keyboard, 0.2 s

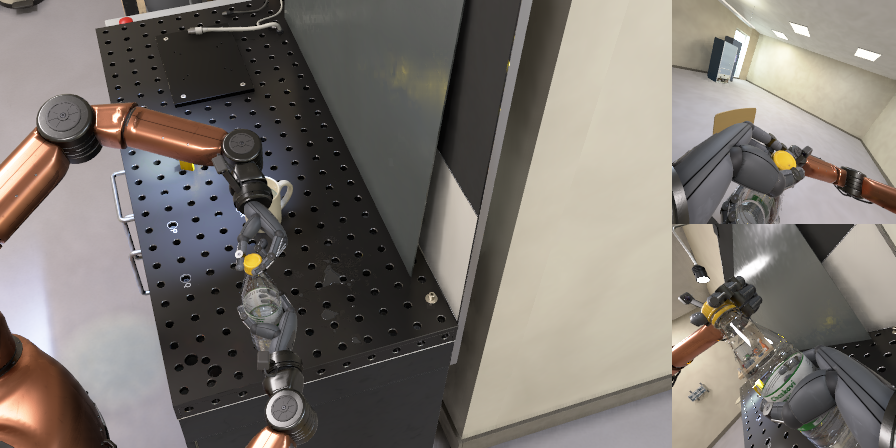R -145 1084 779, -75 -4 66, 66 -2 75, 36, tips 13 15 103, 17 65 104, 4 62 104, -10 63 101. L -139 971 762, -38 29 -88, -92 1 40, 7, tips 14 -25 104, 14 -50 104, 5 -38 50, -8 -36 47. Camera 1260, 0 75 66, 100 0 0

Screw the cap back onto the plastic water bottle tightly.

R> f1 w1 q1 x15 L> d1 r1 w3 x7 thumb 0 20 6 index -2 -16 6 middle 0 0 -1
